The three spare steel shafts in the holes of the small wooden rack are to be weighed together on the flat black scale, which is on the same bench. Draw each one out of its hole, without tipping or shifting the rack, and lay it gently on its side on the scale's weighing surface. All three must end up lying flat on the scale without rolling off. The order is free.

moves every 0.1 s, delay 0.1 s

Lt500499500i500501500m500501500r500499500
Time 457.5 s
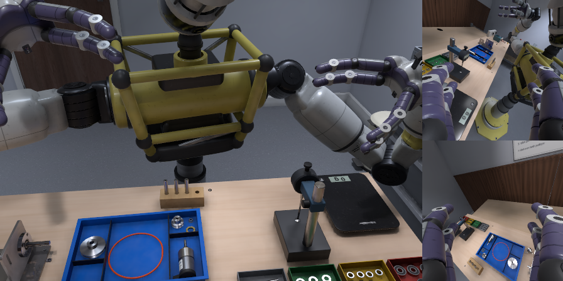C534 R428559395565528430424524439202t529383735i529616735m471616735r471384735e289613422 L585608453408527472463460584202t529617735i529383734m471383734r471617734e664698508

L494500499t500488500i500512500m500512500r500488500
L484500498500500499500r500488500
L471500496500500495500t500489500i500511500m500511500r500489500
L461499495500500491500t500494500i500511500m500511500r500489500
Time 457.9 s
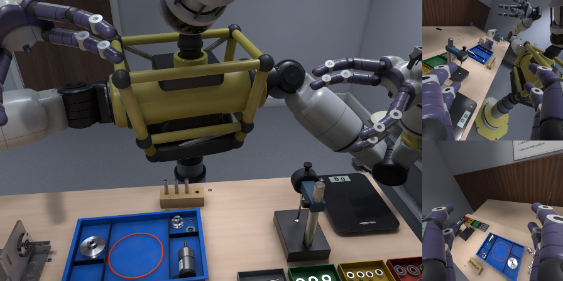C534 R428559395565528430424524439202t529383735i529616735m471616735r471384735e289613422 L579608452409530473462461584184t529605735i529395735m471395735r471604735e665696506

L458499495501499488500t500495500i500511500m500511500r500489500
L460499495500499488500t500495500i500511500m500511500r500489500e521455490
L463500495500499489500t500493500i500511500m500511500r500489500e518453489
L464500495500499489500t500492500i500511500m500511500r500489500e516452488
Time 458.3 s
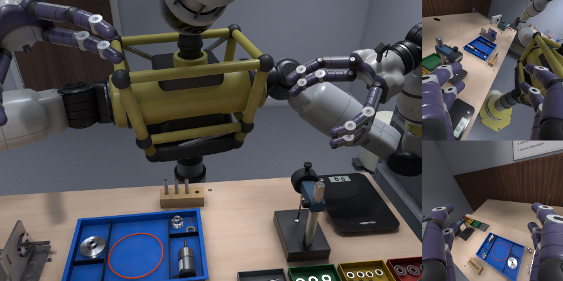C534 R428559395565528429424524440202t529383735i529616735m471616735r471384735e290613422 L562609450416548474455467583163t529597735i529409735m471409735r471591735e673676499

L465501495499499490500t500492500i500511500m500511500r500489500e509455483
L467501496499499491500t500492500i500511500m500511500r500489500
L467502495499499491500t500492500i500512500m500512500r500488500
L465503493499499490500t500491500i500512500m500512500r500488500
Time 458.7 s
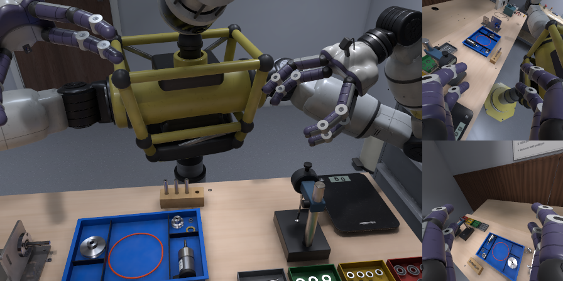C534 R428559395565528429424524440202t529383735i529616735m471616735r471384735e290613422 L547610447426562473450475583138t529586735i529423735m471423735r471577735e674655487

L464503494500500489500t500491500i500512500m500512500r500488500
L462505493500500488500t500490500i500512500m500512500r500488500
L458506492500499488500t500490500i500512500m500512500r500488500
L455508491500499487500t500490500i500512500m500512500r500488500
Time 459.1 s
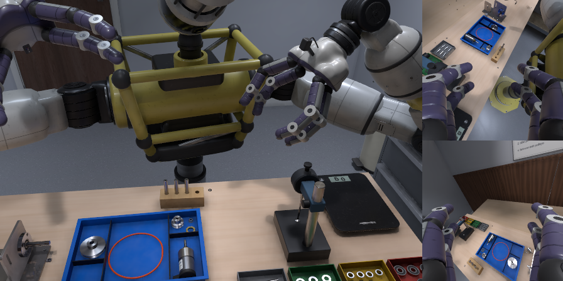C534 R428559395565528429424524440202t529383735i529616735m471616735r471384735e290612422 L531614444439575474445484582112t529574735i529437735m471437735r471563735e664635466

L452510490500500485500t500490500i500512500m500512500r500488500
L448512489499500484500t500489500i500512500m500512500r500488500
L448514489499499486500t500488500i500512500m500512500r500488500
L449515489499499489500t500488500i500512500m500512500r500488500e447459466
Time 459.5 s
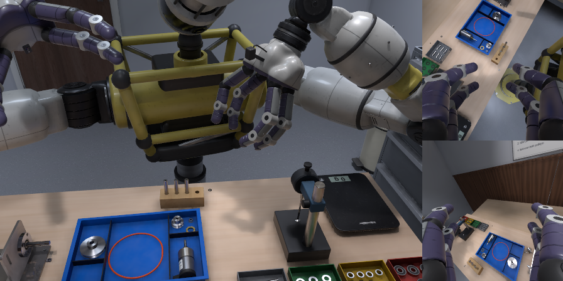C534 R428559395565528429424524440202t529383735i529616735m471616735r471384735e290612422 L511620440459588476442496582084t529561735i529451735m471451735r471549735e640613444

L451518487499500494500t500488500i500512500m500513500r500487500e463465481
L451519486t500487500i500513500m500513500r500487500e471481485
L453519486t500487500i500512500m500513500r500487500e472497484
L453519486t500487500i500512500m500511500r500489500e469505482
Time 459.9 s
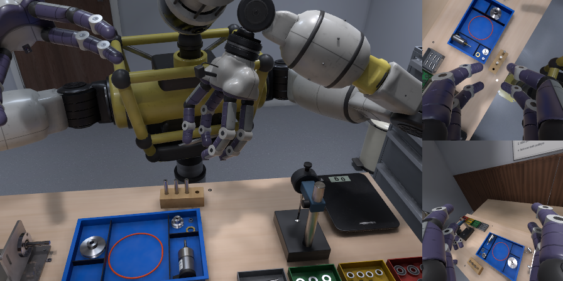C534 R428559395565528429424524440202t529383735i529616735m471616735r471384735e290613422 L490628434467591476442500582053t529544735i529466735m471467735r471533735e623602435

L452518488t500487500i500506500m500506500r500494500
L453515489t500487500i500505500m500504500r500496500
L458513491t500497499i500505499m500505499r500495499
L466512493t500492497i500515495m500515495r500485495
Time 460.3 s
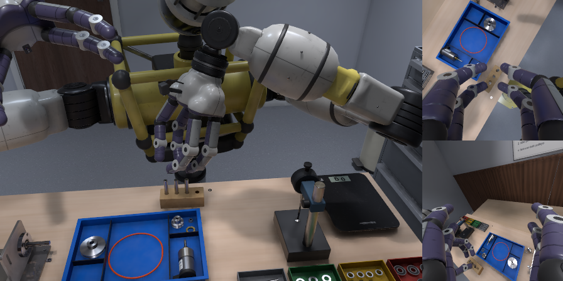C534 R428559395565528429424524440202t529383735i529616735m471616735r471384735e290613422 L471635429466591476442500582030t529530735i529474735m471474735r471526735e607602428

L476511495t500496498i500505498m500505498r500495498
L484509496t500489497i500510496m500510496r500490496
L492505498t500499502i500491503m500491503r500509503
Lt500501501i500499501m500499501r500501501
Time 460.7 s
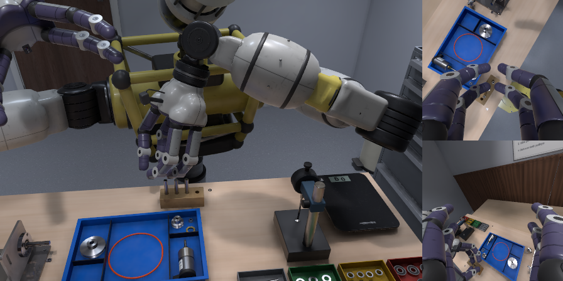C534 R428559395565528430424524439202t529383735i529616735m471616735r471384735e290613422 L463639427465590475442500582013t529522732i529483731m471483731r471517731e601603425

L500500500t500504502i500491503m500491503r500509503
hold
hold
hold
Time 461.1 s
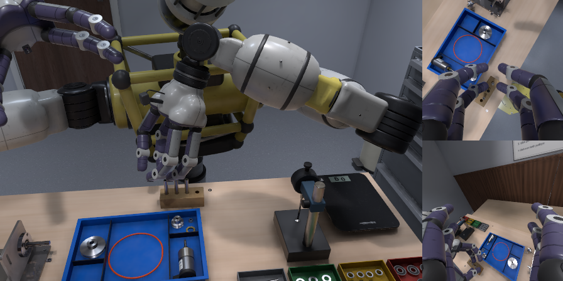C534 R428559395565528430424524439202t529383735i529616735m471616735r471384735e289613422 L463639427464590475442500582026t529526734i529475734m471475734r471525734e601604425

hold
hold
L499506500
L498513500t500496500i500503500m500503500r500497500
L498518500t500498500i500503499m500503499r500497499
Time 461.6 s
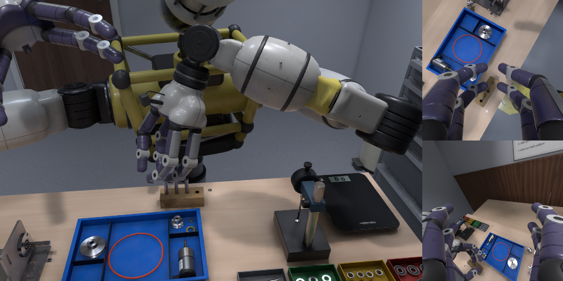C534 R428559395565528430424524439202t529383735i529616735m471616735r471384735e289613422 L463641427464590475442500582025t529525734i529475734m471475734r471525734e601605425

L499518499t500497500i500503500m500503500r500497500
L500512500i500503499m500503499r500497499
L500507500t500501501i500498501m500499501r500501501
L500503500499500500500t500498499i500503499m500503499r500497499
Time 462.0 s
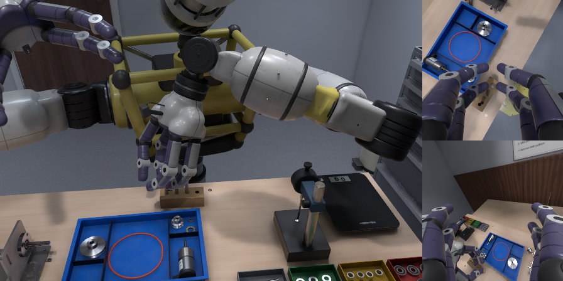C534 R428559395565528430424524439202t529383735i529616735m471616735r471384735e289613422 L462647427464590475442500582019t529523734i529478734m471478734r471522734e602609425

Lt500501500i500498501m500498501r500501501
Lt500497499i500503499m500503499r500497499
Lt500497501i500503501m500503501r500497501
hold
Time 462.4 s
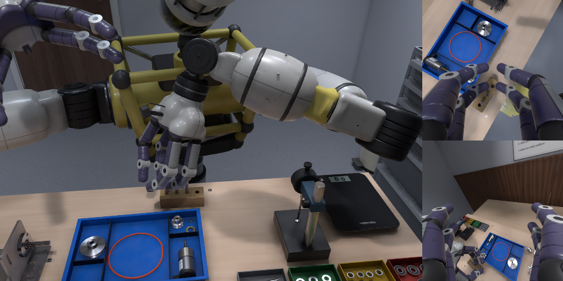C534 R428559395565528430424524439202t529383735i529616735m471616735r471384735e289613422 L462647427464590474442500582016t529521734i529479734m471480734r471520734e602609425

Lt500497501i500503501m500503501r500497501
Lt500495500i500505500m500505500r500495500
Lt500495500i500505500m500505500r500495500
Lt500495500i500505500m500505500r500494500
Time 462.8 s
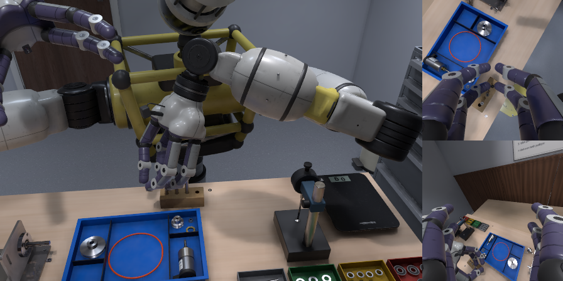C534 R428559395565528430424524439202t529383735i529616735m471616735r471384735e289613422 L462647427464590474442500582006t529515735i529484735m471483735r471516735e602609425

Lt500495500i500505500m500500499r500500499
L500501500t500495500i500505500m500500499r500500499
Lt500499499i500502499m500506498r500494498
Lt500497498i500506497m500510497r500490497
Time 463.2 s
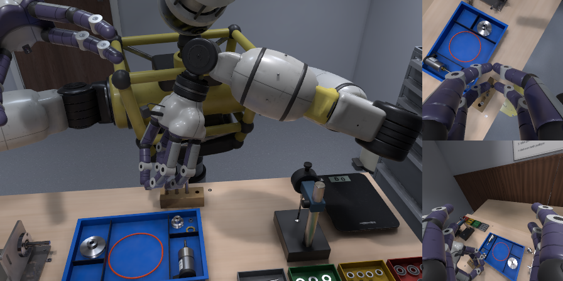C534 R428559395565528430424524439202t529383735i529616735m471616735r471384735e289613422 L462647427464590474442500582000t529512735i529488735m471484735r471516735e602609425

Lt500495496i500509495m500514495r500486495
Lt500494497i500509496
hold
L500499500r500487495
L500494500
L500487500
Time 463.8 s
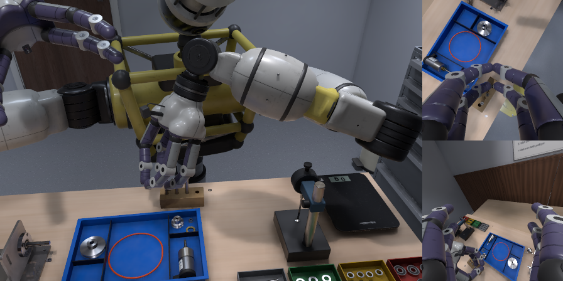C534 R428559395565528430424524439202t529383735i529616735m471616735r471384735e289613422 L462647427464590474442500582000t529511733i529490733m471485735r471515735e602608425

L500478500
L501472500
L506465498
L514462494
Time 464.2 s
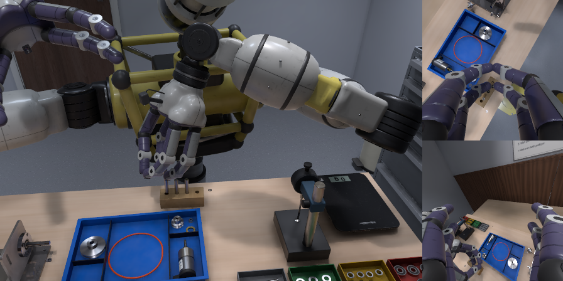C534 R428559395565528430424524439202t529383735i529616735m471616735r471384735e289613422 L463635427464590474442500582000t529511733i529490733m471485735r471515735e602602426

L527465492
L539472492
L548479495
L551485499
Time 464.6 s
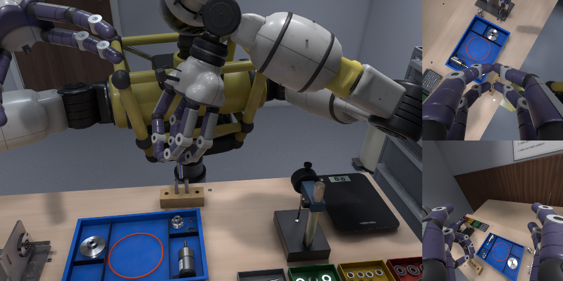C534 R428559395566527430424524439202t529383735i529616735m471616735r471384735e289613423 L478622424463589474443500582000t529511733i529490733m471485735r471515735e614599431

L553491502
L553495503
L553498504
L554499505501499499500
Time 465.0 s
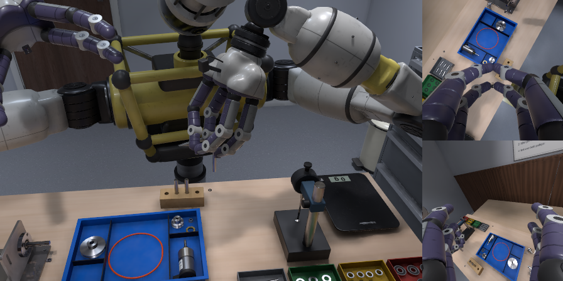C534 R428559395566527430425525439202t529383735i529616735m471616735r471384735e289613423 L501619425462589473443500582000t529511733i529490733m471485735r471515735e634605441

L554501506498499502500
L555501505495498505500
L554502504493497508500
L551503503492497509500
